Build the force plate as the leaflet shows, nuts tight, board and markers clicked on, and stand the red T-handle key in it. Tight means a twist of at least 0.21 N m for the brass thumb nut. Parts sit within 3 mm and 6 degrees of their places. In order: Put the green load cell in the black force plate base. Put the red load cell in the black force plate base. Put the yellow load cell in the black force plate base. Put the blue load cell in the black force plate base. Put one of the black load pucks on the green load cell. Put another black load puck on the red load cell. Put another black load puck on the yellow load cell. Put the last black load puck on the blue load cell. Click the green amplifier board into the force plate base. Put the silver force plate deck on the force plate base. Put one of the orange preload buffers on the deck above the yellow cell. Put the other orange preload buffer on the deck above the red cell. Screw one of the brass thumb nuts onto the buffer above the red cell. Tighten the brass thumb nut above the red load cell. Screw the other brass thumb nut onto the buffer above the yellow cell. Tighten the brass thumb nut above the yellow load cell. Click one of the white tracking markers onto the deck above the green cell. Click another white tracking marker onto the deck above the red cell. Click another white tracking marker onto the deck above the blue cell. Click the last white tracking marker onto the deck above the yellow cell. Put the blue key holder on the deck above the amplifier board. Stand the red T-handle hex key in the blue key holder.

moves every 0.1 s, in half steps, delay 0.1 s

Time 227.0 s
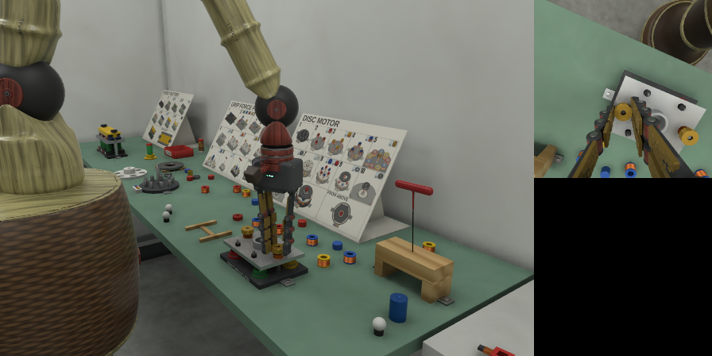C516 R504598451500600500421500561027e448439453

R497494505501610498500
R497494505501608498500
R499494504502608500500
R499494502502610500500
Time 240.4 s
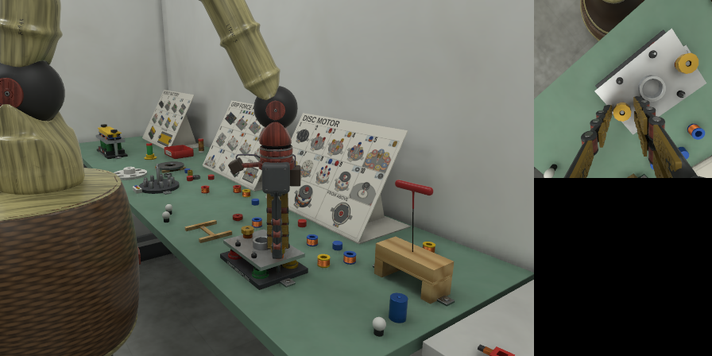C516 R503598452500600500496500600037e448439453

R498498500498390500500
R498498500498390499500
R498498500500390498500
R498496500500392500500
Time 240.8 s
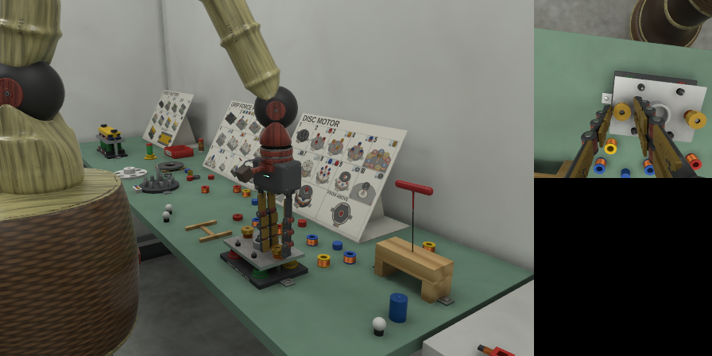C516 R503598452500600500426500567037e448439453

R498496500500392500500
R498496500498390500500
R498496500498390500500
R498496500500390500500
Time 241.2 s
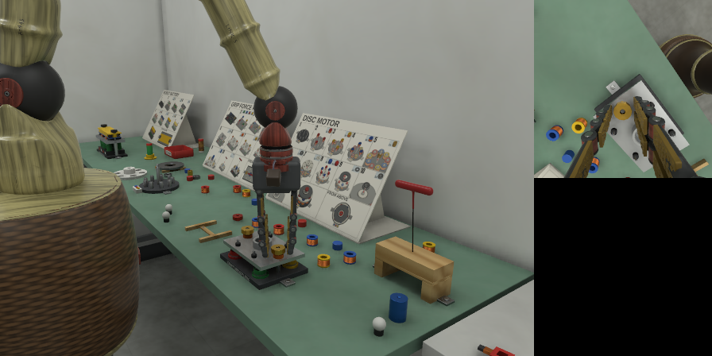C516 R503598452500600500400500494037e448439453

R498496500500390500500
R498498500500390498500
R498498500500394498500
R496496501500412500500
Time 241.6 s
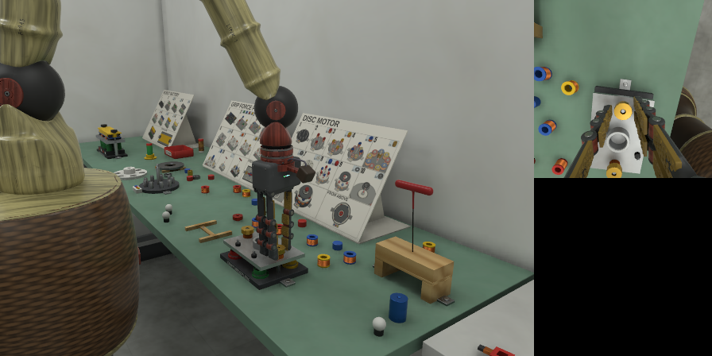C516 R503598452500600500434500425037e448439453

R496496501498436500500
R498496500500464500500
hold
hold
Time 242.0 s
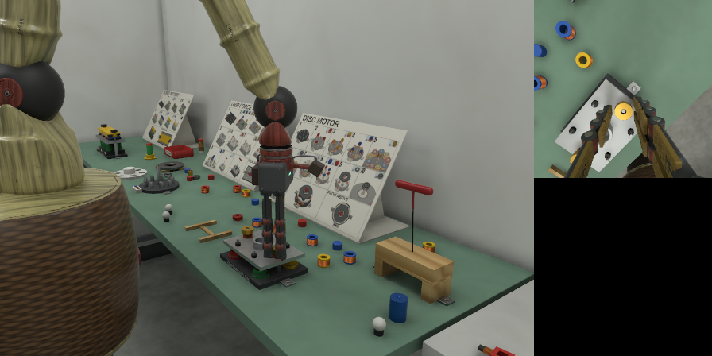C516 R503598452500600500477500403037e448439453

R498498500500502500463
hold
hold
hold
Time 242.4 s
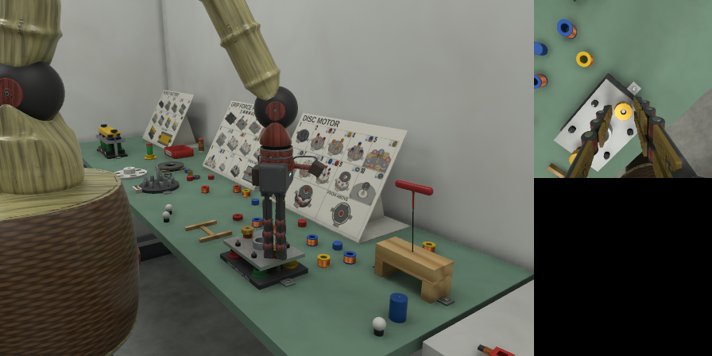C516 R503598452500600500478500403037e448439453

hold
hold
hold
hold
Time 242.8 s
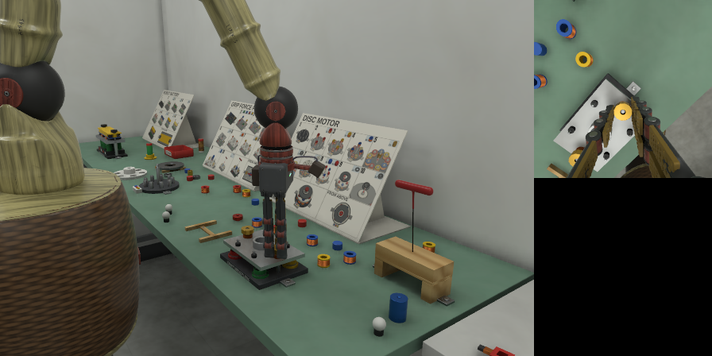C516 R503598452500600500477500403028e448439453

hold
hold
R497496503500528498500
R497496503500560498500
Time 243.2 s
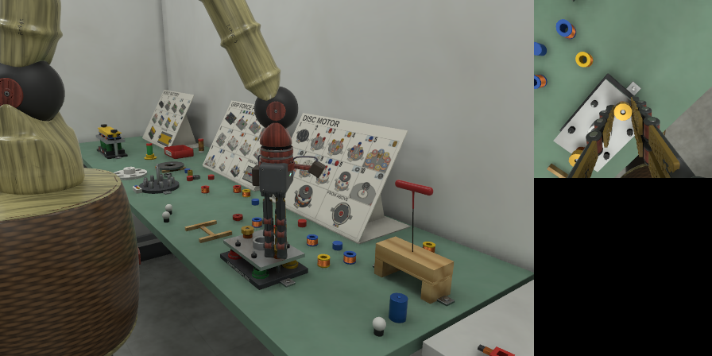C516 R503598452500600500477500403027e448439453

R497496503502586500500
R495496503502600500500
R495494503502606500500
R495494503502608500500
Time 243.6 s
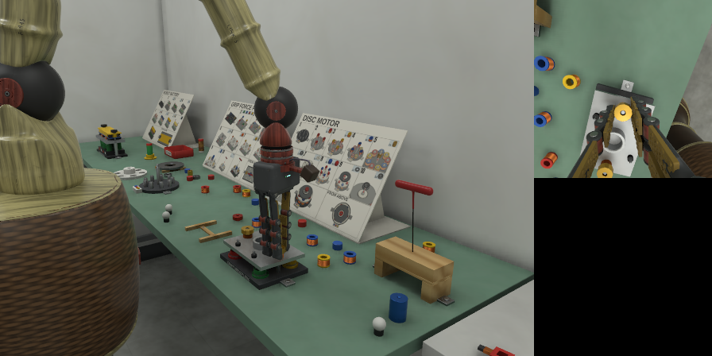C516 R504598452500600499430500429026e448439453

R495494503502610500500
R497494503502610500500
R497494503502610500500
R497494503501610498500
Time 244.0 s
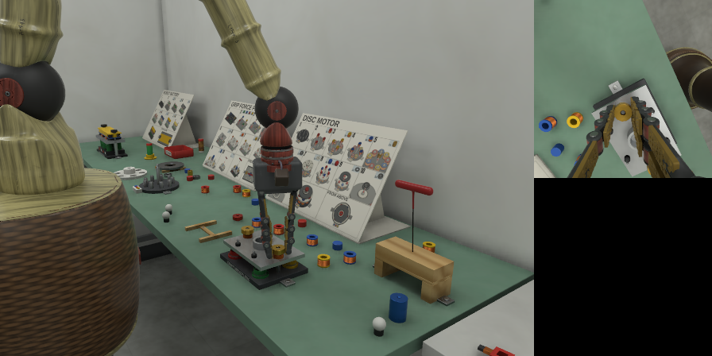C516 R504598451500600499400499497026e448439453

R497494503501610498500
R497494503501610498500
R497494503501610498500
R497494503501610498500
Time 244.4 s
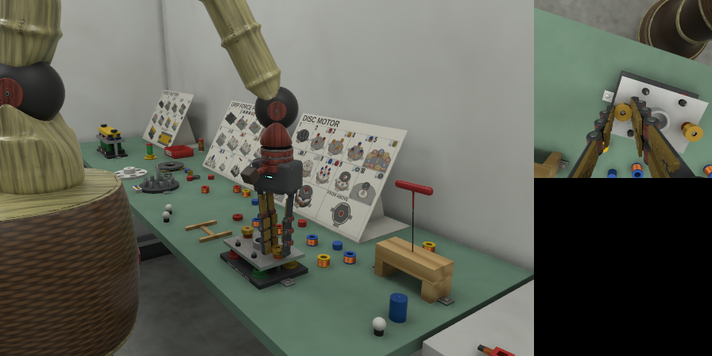C516 R503598451499600499427500568026e448439453

R497494503501610498500
R499494502502612500500
R499494504502614500500
R497494503502612500500
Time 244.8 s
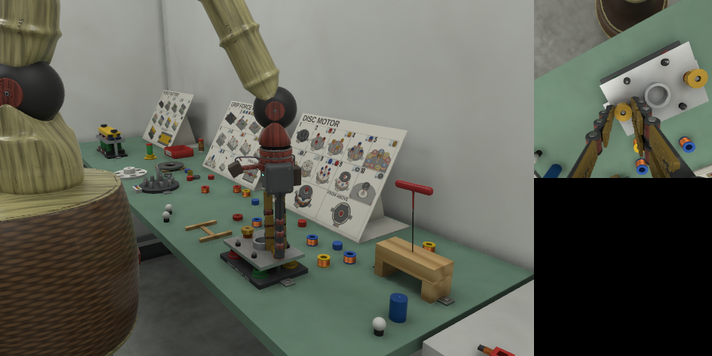C516 R504598451500600500494500600028e448439453

R497494503501610498500
R500494502502610500500
R500496500502612500500
R499496502500612500500
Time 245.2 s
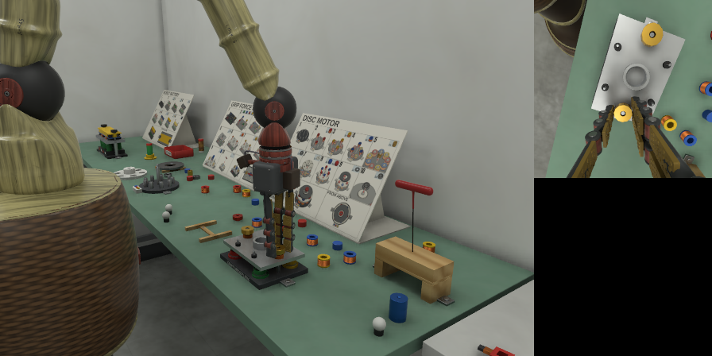C516 R503598452500600500566500575028e448439453

R499494502500610500500
R498494499502610500500
R498494499501612498500
R496496501500608498500
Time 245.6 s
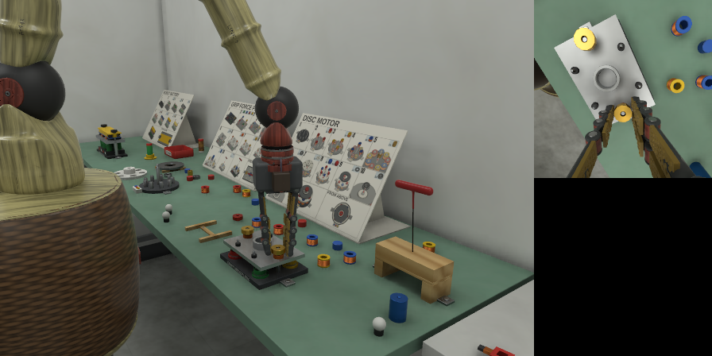C516 R503598452499600500600501507028e448439453

R496494501500588500500
R496494499500566500500
R494494499500538500500
R494494501500516500500
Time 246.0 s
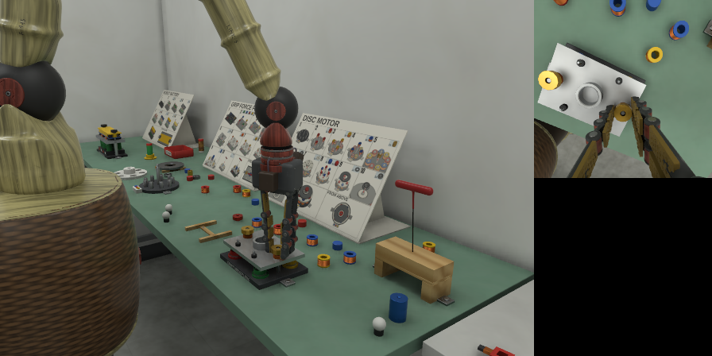C516 R504598452500600500585500447028e448439453

hold
hold
R499494502500528500500
R499494502500560500500
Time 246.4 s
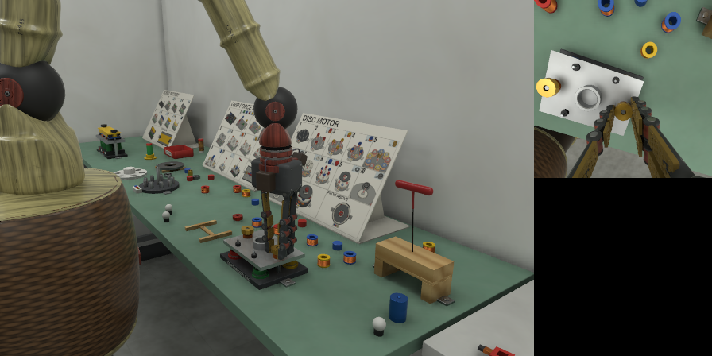C516 R503598452500600500581500441027e448439453

R498494500500580500500
R496494501500584500500
R494494501500576500500
R492494500500562500500
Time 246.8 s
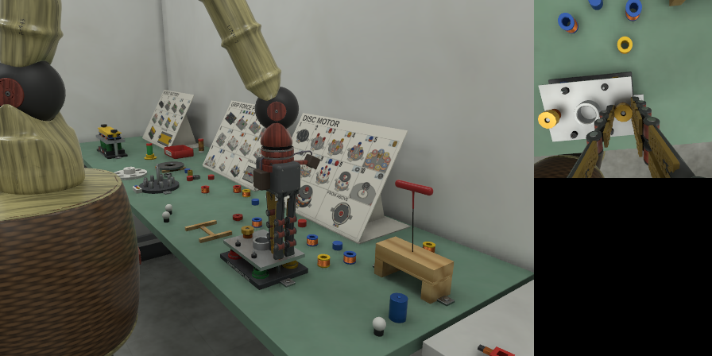C516 R504598452500600500544500410027e448439453

R492494502500538500500
hold
R499494502500504500500
hold
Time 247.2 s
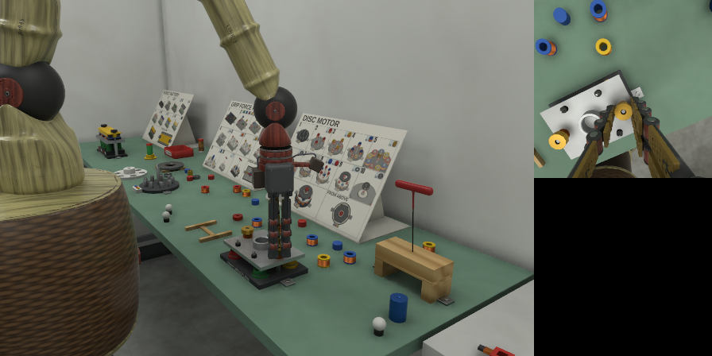C516 R503598452500600500517500401027e448439453

hold
R498494500500500500510
hold
hold
hold
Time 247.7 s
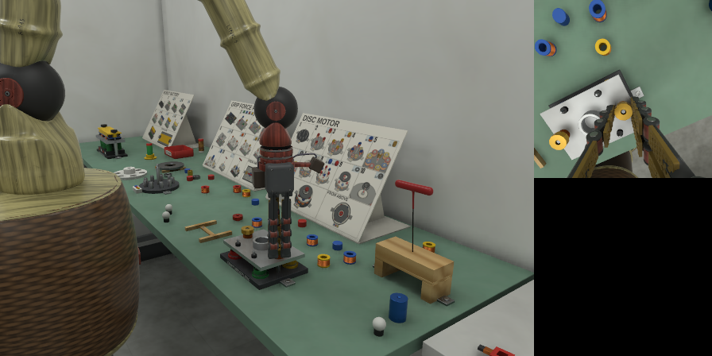C516 R503598452500600500516500401027e448439453

hold
hold
hold
hold
R498488500
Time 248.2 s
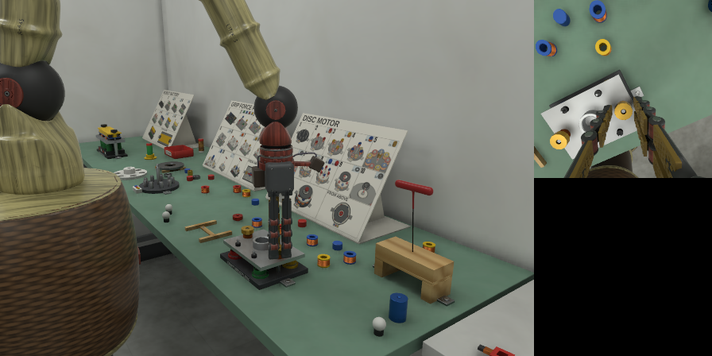C516 R503598452500600500516500401037e448439453

R498476500
R504466493500496500500
R512464481500492500500
R529472460500486500500
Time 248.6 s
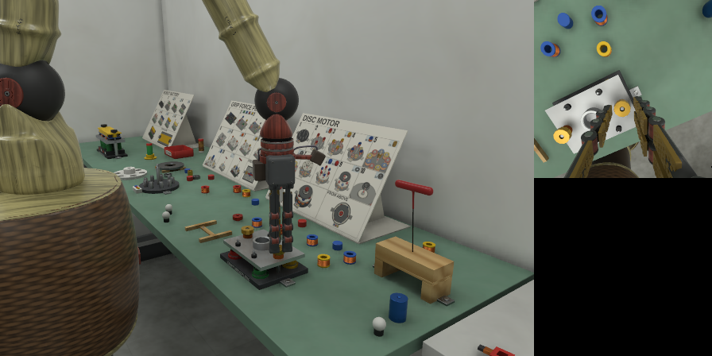C516 R504594451500600500518500402037e446437453

R545482442500478500500
R560494424500470500500
R568498416500466500500
R567504412500466500500
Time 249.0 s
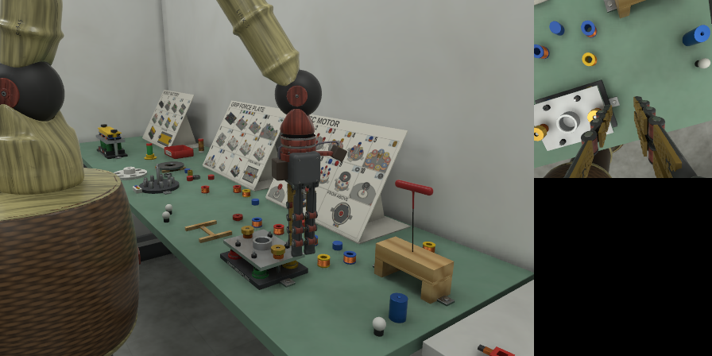C516 R515591438500600500535500406037e449438447

R567506412498466499500
R565510414498466499500
R566512416498466499500
R563516421500468498500
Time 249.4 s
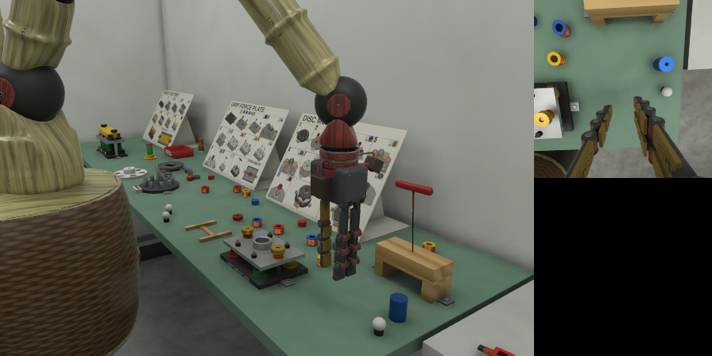C516 R530593420499600501557501418037e458446438

R558518426500472498500
R544518442498478499500
R531514457497484497500
R517510475497490497500
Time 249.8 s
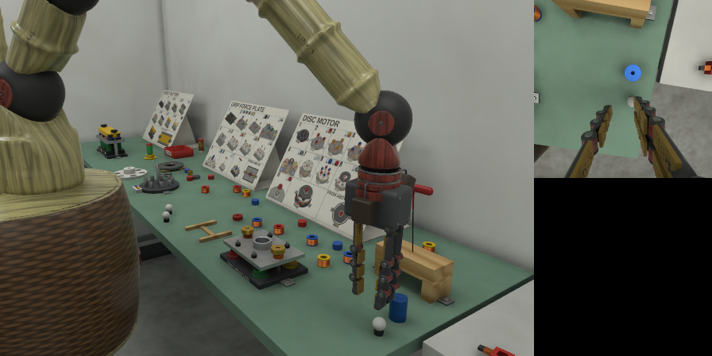C516 R542598406499600501571501430037e467456429

R509508487498494499500
hold
hold
hold
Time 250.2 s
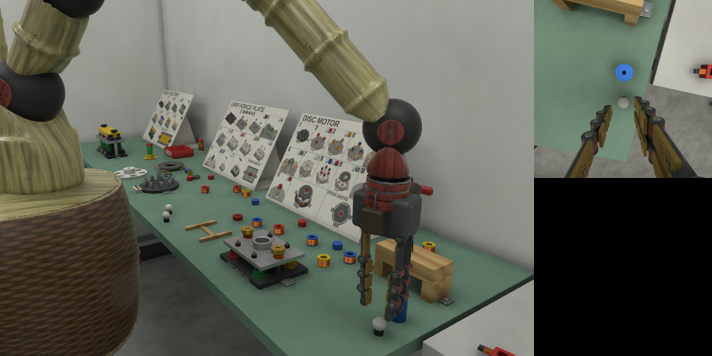C516 R544600403499600500574500433037e469460427

hold
hold
hold
R498504500
R498512500
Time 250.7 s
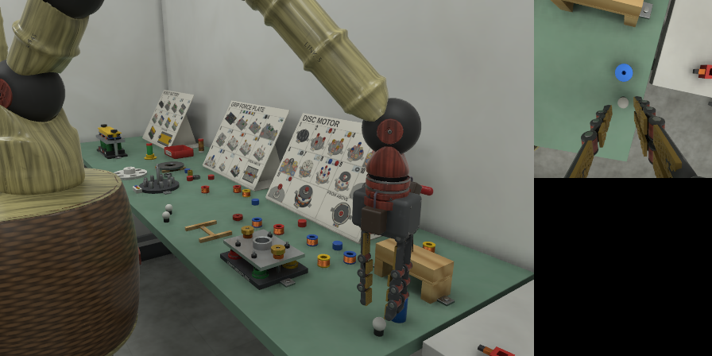C516 R544600403500600500574500432037e469460427

R499526502
R499534502
R497534503
R496524501501500498463
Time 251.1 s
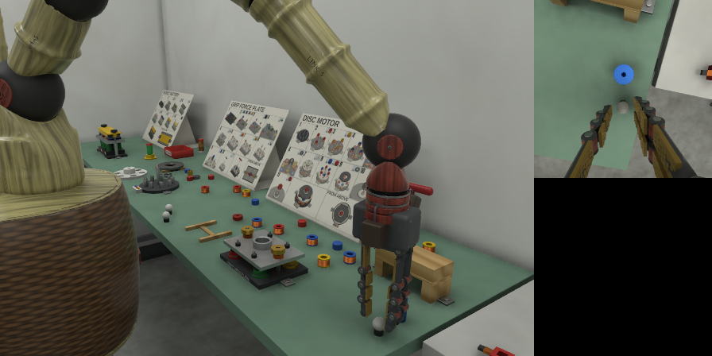C516 R544607404499600500574500432037e471463427

R498510500
R496504501500500500500
hold
hold
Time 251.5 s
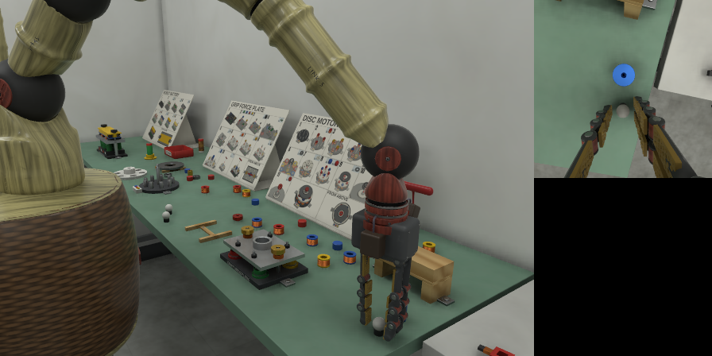C516 R544610403500600500574500432036e472465426

hold
hold
hold
hold
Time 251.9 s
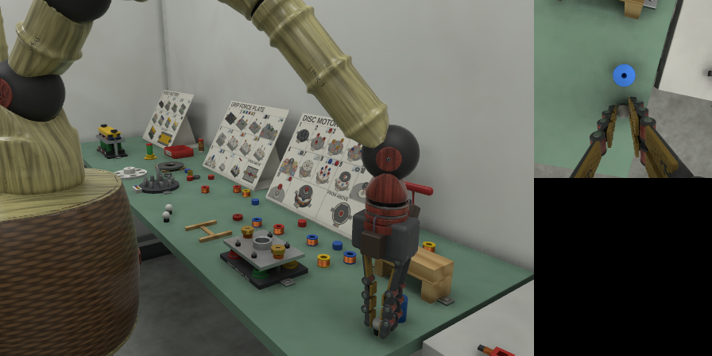C516 R544610404500600500574500432020e472466426

R496484501
R495472503
R485456514500494498500
R470448528500488500500
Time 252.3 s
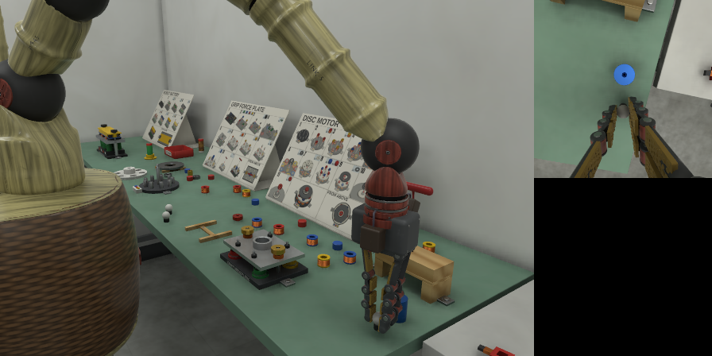C516 R543606404500600500574500433019e471464427

R449444545500480500500
R433448562500472502500
R423456572500468502500
R421464575500466502500
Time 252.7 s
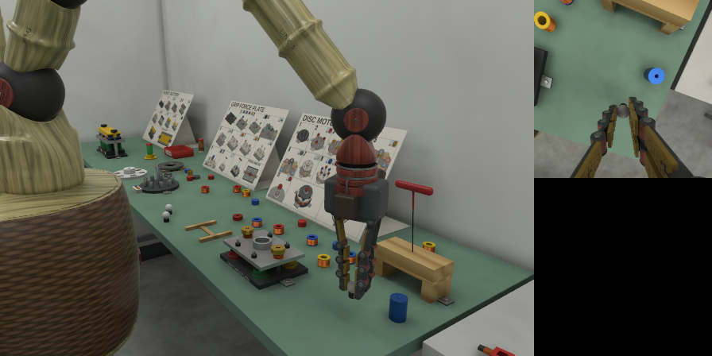C516 R532596414501600500584499446019e463452432

R420470575500466502500
R418474578500466502500
R418478578500464502500
R416482578500464502500
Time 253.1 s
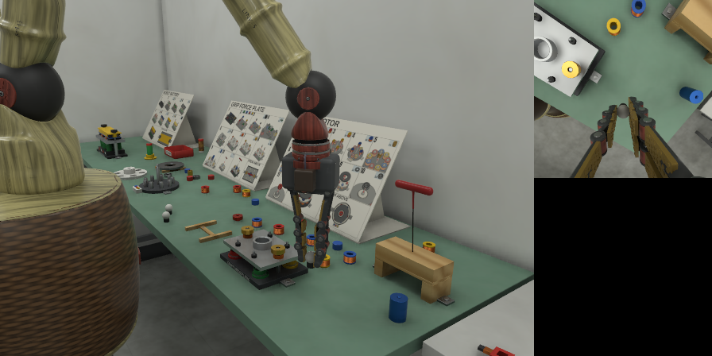C516 R516590429501600499595499468019e451440441

R416486578502464501500
R418490578502466501500
R426494569502470501500
R438500558500474502500
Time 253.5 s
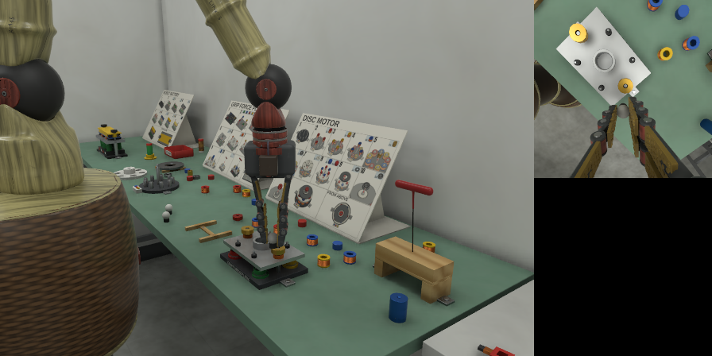C516 R499588445501600499600499492019e440433449

R458506539500482502500
R475512523500488502500
R490514511
R495514503
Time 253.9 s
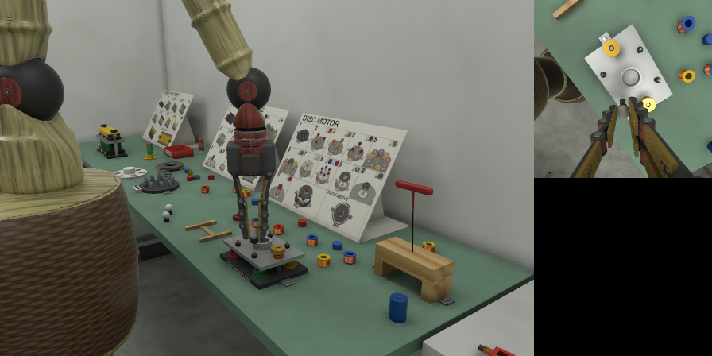C516 R491590452500600499600500504019e436431453

hold
R498500499
hold
hold
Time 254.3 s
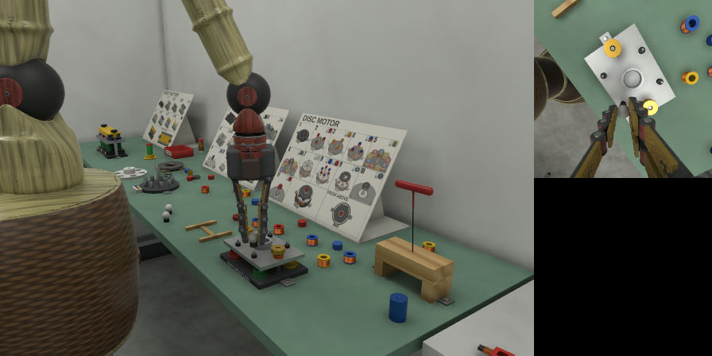C516 R491592452500600500600500504019e437432454

hold
R500502498
R500506498
R498512499
R498514499
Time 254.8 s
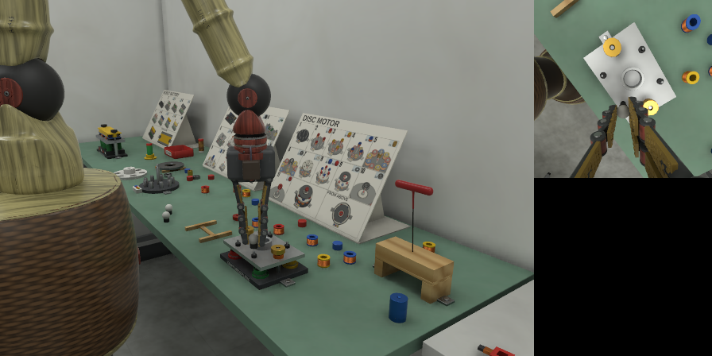C516 R491593452500600500600500504019e438433453

R498516499
R498516500
R498512500
R498512500
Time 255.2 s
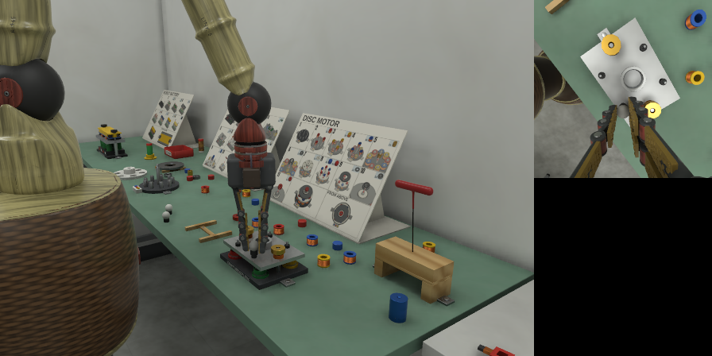C516 R491596452500600500600500504019e440435453

hold
hold
R498504500
R498498500
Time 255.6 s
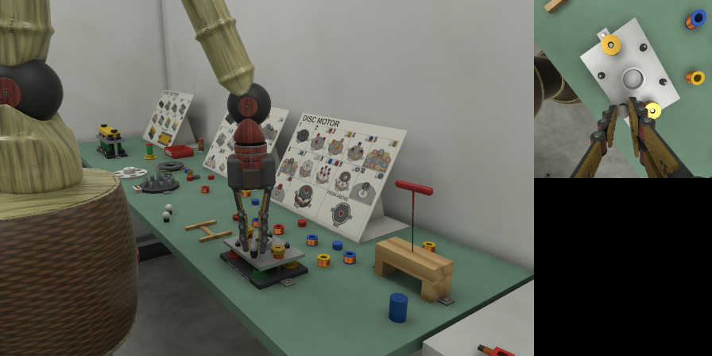C516 R491596452500600500600500504019e441435453

R498494500
R498490500
hold
R498488500
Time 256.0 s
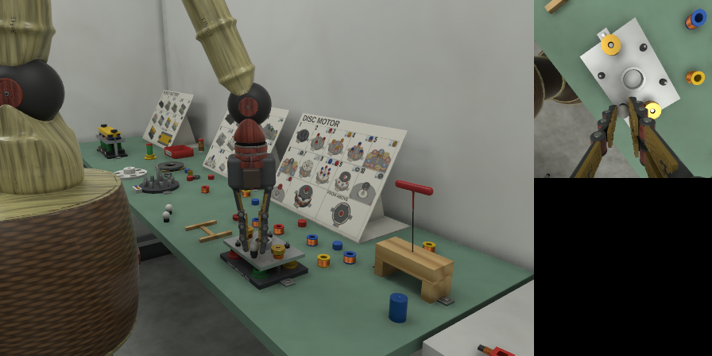C516 R491596452500600500600500504019e440435453

hold
hold
R498488500500500500513
hold
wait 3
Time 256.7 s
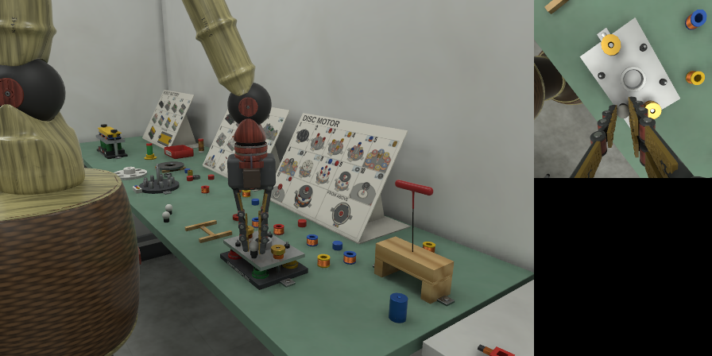C516 R491596452500600500600500504019e440435453

hold
hold
hold
hold
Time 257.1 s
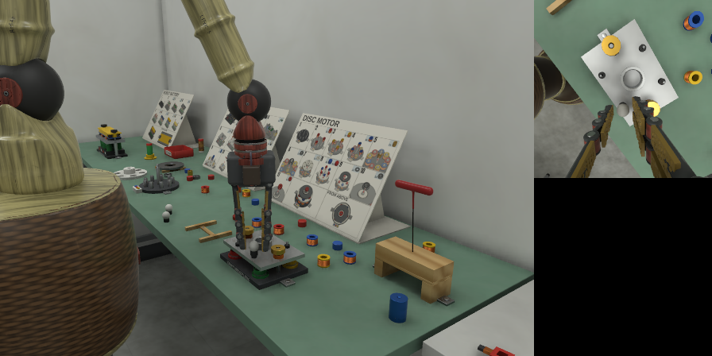C516 R491595452500600500600500504032e440434453

hold
hold
hold
R496486501
R496474501
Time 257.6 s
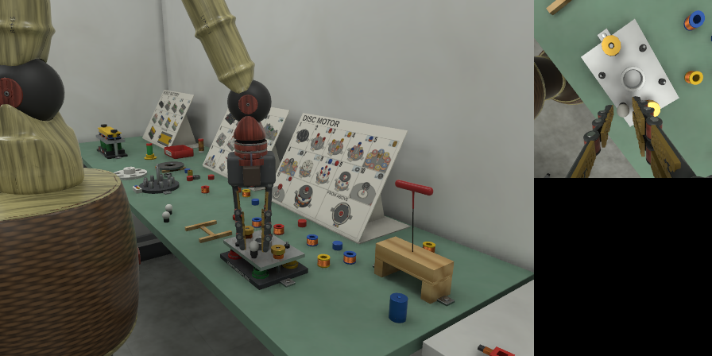C516 R491595452500600500600500504032e440434453

R493462506
R485460516500498500500
R470466536500496500500
R453478559500494500503
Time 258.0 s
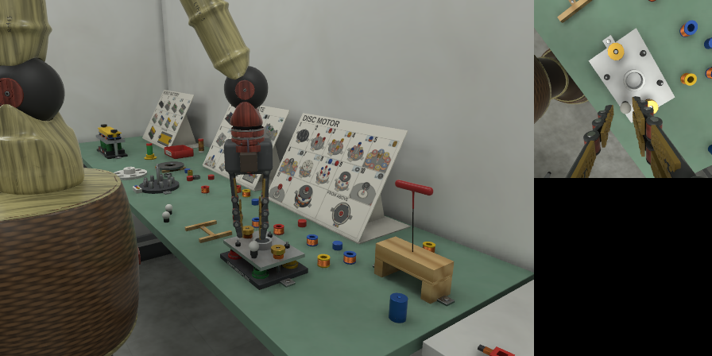C516 R489588454500600500600500505032e434430454

R437488579500492500500
R429494589502492500504
R426500594502492501500
R426504594502492501500
